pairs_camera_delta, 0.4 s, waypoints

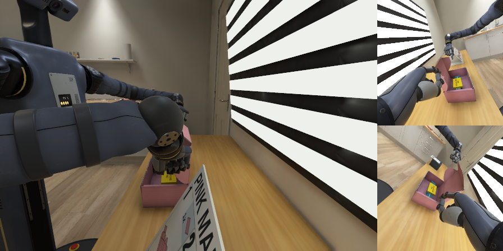R -51 138 423, -1 93 36, 8 -35 93, 0, tips 33 78 94, 29 110 121, 5 40 64, -10 37 59, -22 37 55. L -70 2 844, -16 93 -34, -40 25 88, 0, tips 33 -78 94, 29 -110 121, 6 -40 64, -10 -38 59, -22 -37 55. Base. Camera 376, 2 -98 -22

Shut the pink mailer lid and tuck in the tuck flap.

R: position x=+18 y=-6 z=-5 rotation rx=+0.0 ry=-0.1 rz=+0.0 thumb thumb_x=+0 thumb_y=+0 thumb_z=+0 index index_x=+0 index_y=+0 index_z=+0 middle middle_x=+0 middle_y=+0 middle_z=+0 ring ring_x=+0 ring_y=+0 ring_z=+0 little little_x=+0 little_y=+0 little_z=+0 | L: position x=+23 y=-10 z=-21 rotation rx=-13.7 ry=-0.6 rz=+3.8 thumb thumb_x=+0 thumb_y=-1 thumb_z=+0 middle middle_x=+0 middle_y=+0 middle_z=+0 ring ring_x=+0 ring_y=+0 ring_z=+0 little little_x=+0 little_y=+0 little_z=+1 | base forward=+0 left=+0 turn_left=+0.0
